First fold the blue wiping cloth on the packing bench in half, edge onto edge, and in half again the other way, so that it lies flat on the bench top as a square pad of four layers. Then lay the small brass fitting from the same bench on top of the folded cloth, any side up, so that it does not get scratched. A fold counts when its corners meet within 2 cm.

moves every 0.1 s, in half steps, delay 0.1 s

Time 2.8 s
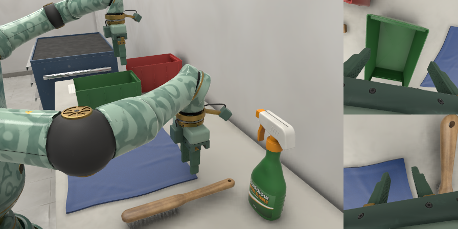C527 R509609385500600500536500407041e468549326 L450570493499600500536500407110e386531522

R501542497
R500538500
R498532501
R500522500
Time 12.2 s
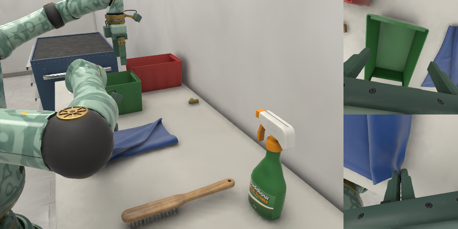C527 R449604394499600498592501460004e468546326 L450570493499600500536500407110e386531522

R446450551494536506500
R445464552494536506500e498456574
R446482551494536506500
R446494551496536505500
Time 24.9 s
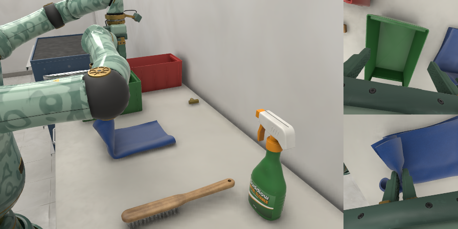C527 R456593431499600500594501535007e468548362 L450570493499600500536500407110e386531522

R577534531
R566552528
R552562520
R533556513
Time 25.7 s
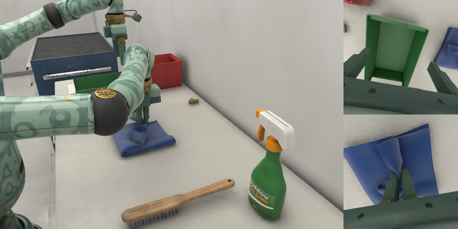C527 R475608439499600499594501535007e465560368 L450570493499600500536500407110e386531522

hold
R512500504
R524502509
R519510508
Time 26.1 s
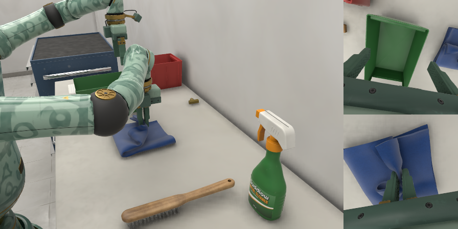C527 R476609439500600500594500535007e465560368 L450570493499600500536500407110e386531522

R508516505502500499520
R502512499
hold
hold
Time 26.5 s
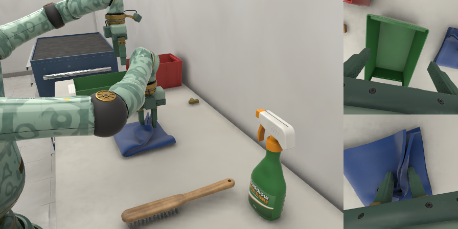C527 R479611440500600500594500535027e464562370 L450570493499600500536500407110e386531522

R501498502
R513492506
R525484511
R527466510
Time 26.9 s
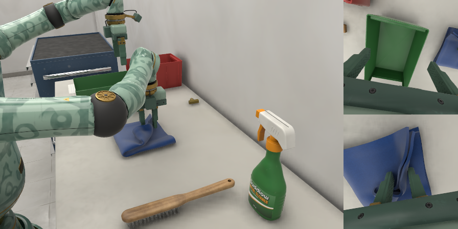C527 R481610441500600500594500535027e464561372 L450570493499600500536500407110e386531522

R519454508
R512456504
R504468502
R501482502
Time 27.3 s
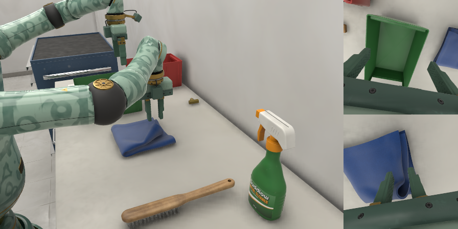C527 R485603442500600500594500535027e464556374 L450570493499600500536500407110e386531522

hold
hold
hold
R501500474500500500497
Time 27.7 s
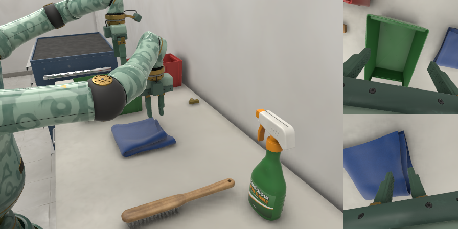C527 R485601443500600500594500535027e464555374 L450570493499600500536500407110e386531522

R502502445500500500495
R503506419
R502514410498500501500
R499532433
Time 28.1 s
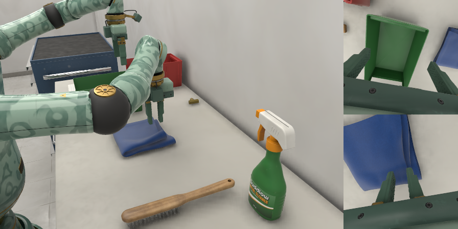C527 R485602428501600501594499535022e468557358 L450570493499600500536500407110e386531522

R498548466
R498552489
R501542497e495536499
R504526500
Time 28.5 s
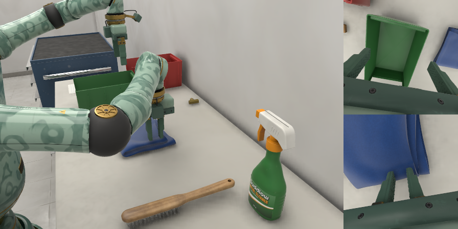C527 R485611424500600500594500535022e468562354 L450570493499600500536500407110e386531522

R509514504
R515506505
R515502505
R511486503
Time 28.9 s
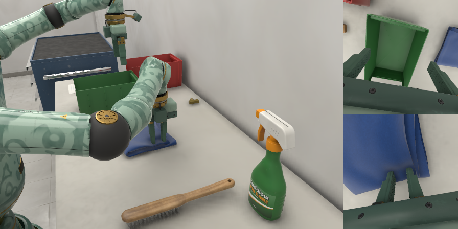C527 R488614424500600500594500535022e468565356 L450570493499600500536500407110e386531522

R505466501
R502448499
R499438498
R500450500
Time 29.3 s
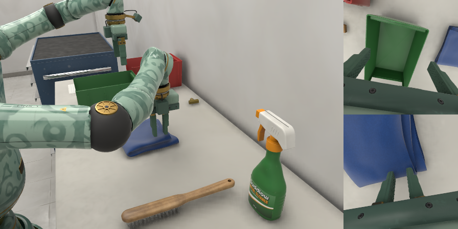C527 R489606424500600500594500535022e468561356 L450570493499600500536500407110e386531522

R500468500
R500484500
hold
hold
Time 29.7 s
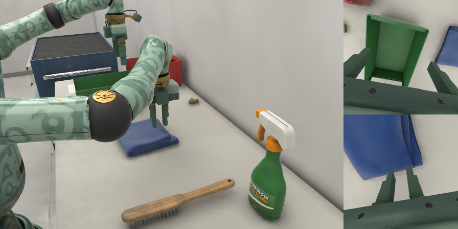C527 R489600425500600500594500535022e469556356 L450570493499600500536500407110e386531522

R497500499
R497502502500500500508
R497510518
R495518538500500500522
R491530559
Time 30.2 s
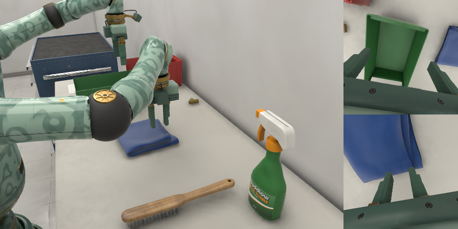C527 R489602429500600500594500535046e468557361 L450570493499600500536500407110e386531522

R491538566500500500500
R493544546
R494546522
R499538505
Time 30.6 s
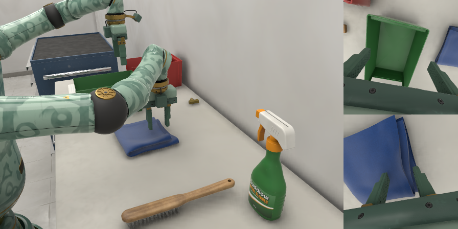C527 R487612439499600499594501535046e464562371 L450570494499600500536500407110e386531522

R498526501502500499493
R496512500
R492504498500500500486
R491502496
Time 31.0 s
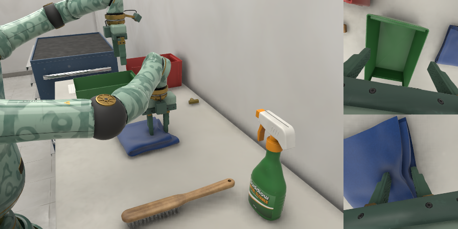C527 R487615439499600500594501535031e464564371 L450570493499600500536500407110e386531522

R491502496500500500490
R490502495502500499490
R490502495502500499492
R490502495
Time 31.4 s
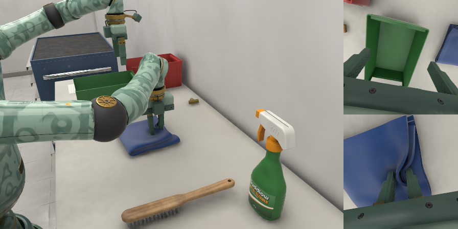C527 R485615438500600500594500535013e464564369 L450570493499600500536500407110e386532522

R490502495500500500493
R490504495499500498493
R491504496
R493504497498500501500
